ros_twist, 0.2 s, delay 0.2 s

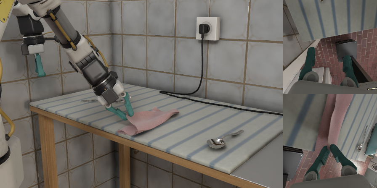R 519 -72 50, 44 -37 -82, 59 -56 58, 2. L 470 285 139, 9 -4 -99, -43 -90 0, 72. Camera -87 -669 320, 72 65 -24, 67 -75 -1

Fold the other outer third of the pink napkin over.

right_twist: {linear: {x: -0.013, y: -0.025, z: -0.023}, angular: {x: -0.34, y: -0.39, z: 0.29}}
right_gripper: {position: 0.003}
left_twist: {linear: {x: 0.000, y: 0.000, z: 0.000}, angular: {x: 0.00, y: 0.00, z: 0.00}}
left_gripper: {position: 0.072}
